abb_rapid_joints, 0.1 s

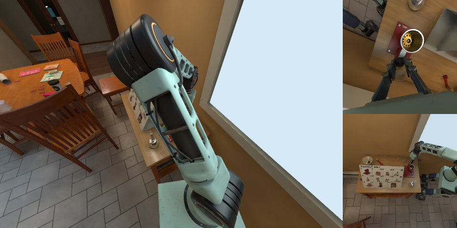R joints -46 37 -62 112 41 56 174, 473 -15 161, 1 1 -100, 51 86 1, 26. Torso joints 344. Base. Head -8 48. Camera -2 125 699, 66 -9 -74, -13 -99 0
MoveAbsJ [-45.8,37.2,-62.3,112.3,41.3,55.8,173.7], vmax, fine, tool0;
g_MoveTo 25.9;
Set_torso [344.3];
Set_base [0.0,0.0,0.0];
Set_head [-7.7,47.9];

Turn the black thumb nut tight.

MoveAbsJ [-45.9,37.3,-62.5,112.3,41.5,55.9,173.6], vmax, fine, tool0;
g_MoveTo 41.1;
